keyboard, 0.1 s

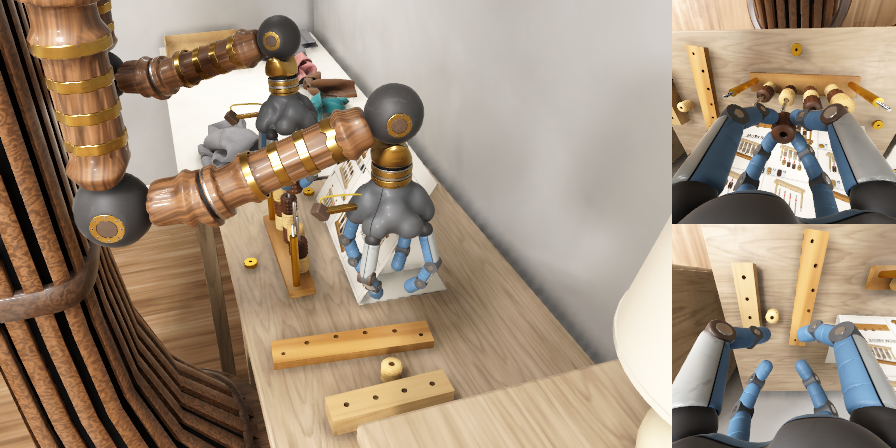R 74 624 769, 0 100 0, 49 0 87, 58, tips 0 -39 178, 39 0 179, 0 39 178, -40 0 178. L -99 630 1097, 5 99 -16, -88 12 46, 31, tips 0 25 178, 25 1 178, -1 -26 178, -26 0 178. Base. Camera 836, -1 56 83, 100 2 0

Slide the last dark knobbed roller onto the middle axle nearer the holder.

L> f2 s2 x15
